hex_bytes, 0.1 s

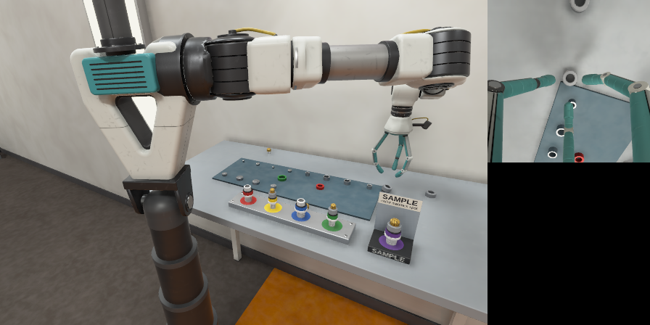R 490 479 871, -1 100 0, -71 -1 -71, 46, tips 0 -30 199, 26 15 199, -25 15 199. Base. Camera 561, -3 42 91, 100 8 0

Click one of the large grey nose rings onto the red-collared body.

8117FE8497D9790800BBD800800800800800800800800800800800800
